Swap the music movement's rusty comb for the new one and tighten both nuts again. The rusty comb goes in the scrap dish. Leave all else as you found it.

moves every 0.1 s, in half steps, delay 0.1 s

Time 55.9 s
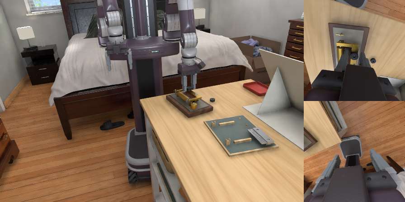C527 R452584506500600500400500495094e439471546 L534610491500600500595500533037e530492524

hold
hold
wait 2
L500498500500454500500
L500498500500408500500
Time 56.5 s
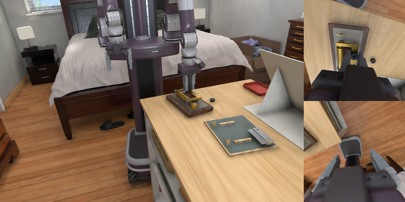C527 R452584506500600500400500495094e439471546 L534610491500600500594500535024e530492524

L500498500500386500500
L500498500500384500500
L501498502500384500500
L501498502500384500500
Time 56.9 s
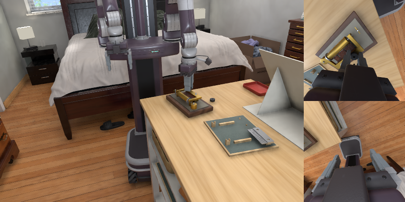C527 R452584506500600500400500495094e439471546 L534610491500600500539500592024e530492524

L501498502500384500500
L502498503500384500500
L502500503500386500500
L502500503500386500500
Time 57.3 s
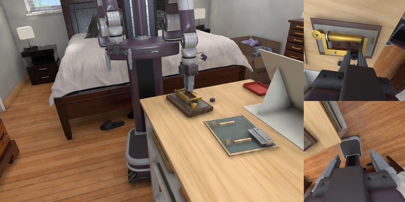C527 R452584506500600500400500495094e439471546 L534610490500600500458500591024e530492524

L501500504500384500500
L501500504500384500500
L501498504500384500500
L501498504502384499500
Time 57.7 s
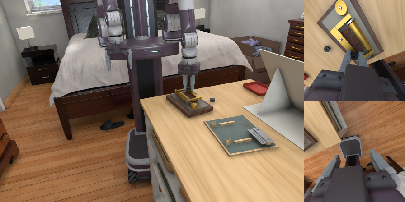C527 R452584506500600500400500495094e439471546 L534610490499600500405500530024e531492524

L499498506502386499500
L499498506500386500500
L499498506500384500500
L499498506502384499500
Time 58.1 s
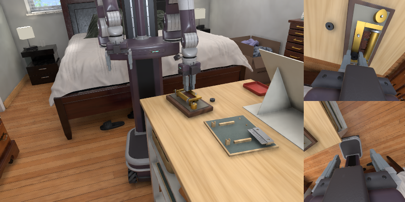C527 R452584506500600500400500495094e439471546 L535610490500600500419500441024e531491524

L498498504500384500500
L498498504500386500500
L498498504500384500500
L497498502500384500500
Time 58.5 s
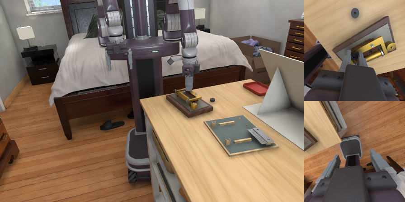C527 R452584506500600500400500495094e439471546 L535610490500600500479500402024e531491524

L497498502500384500500
L497498502500386500500
L497498502501386502500
L498498501500384500500
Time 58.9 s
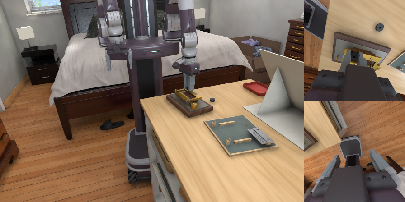C527 R452584506500600500400500495094e439471546 L535610491500600500566500425024e530491524

L498498501500384500500
L498498501500392500515
L498498501500432500508
L498498501500472500500
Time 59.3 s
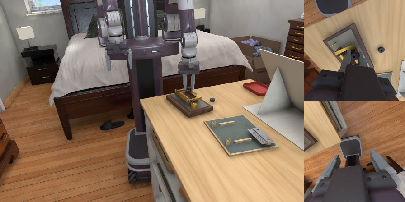C527 R452584506500600500400500495094e439471546 L535610491500600500599500486024e530492524

hold
hold
hold
hold
hold
